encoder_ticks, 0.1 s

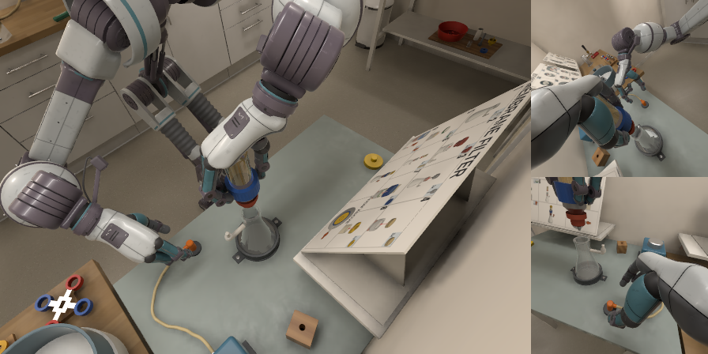R joints 5 45 50 124 74 -81 22, 483 -542 929, 10 42 -90, 97 -24 0, 43, tips 21 15 153, 21 101 155, 9 54 93. L joints 129 -11 -86 62 124 -71 -49, 618 -419 1098, 0 0 -100, 50 87 0, 51, tips 21 -21 153, 30 -91 155, 5 -93 155. Torso joints 395. Camera 848 -641 1525, -37 47 -80, 86 51 -9
2103,2561,2618,3461,2894,1131,2301,43,21,15,153,21,101,155,9,54,93,3519,1918,1068,2750,3458,1245,1487,51,21,-21,153,30,-91,155,5,-93,155,395

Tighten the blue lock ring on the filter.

2103,2562,2619,3462,2895,1130,2302,43,21,15,153,21,101,155,9,55,92,3510,1920,1064,2757,3451,1252,1486,36,23,-46,148,29,-77,152,6,-83,152,395
